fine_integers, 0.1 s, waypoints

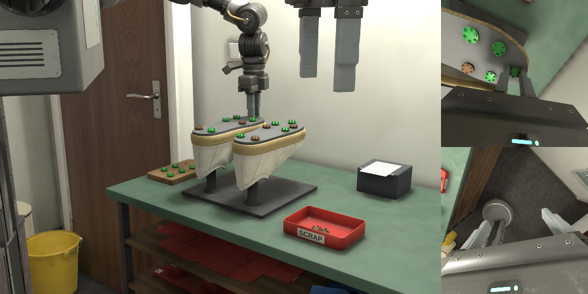R 437 -409 440, 0 0 -100, 0 -100 0, 110. L 537 492 211, 1 0 -100, 63 78 0, 21. Camera 245 -949 508, 13 96 -26, 99 -13 -2
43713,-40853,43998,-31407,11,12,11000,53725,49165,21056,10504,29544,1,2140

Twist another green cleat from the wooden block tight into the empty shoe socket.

43728,-40776,44037,-31409,271,7,11000,53750,49156,21443,11786,29058,-5,28
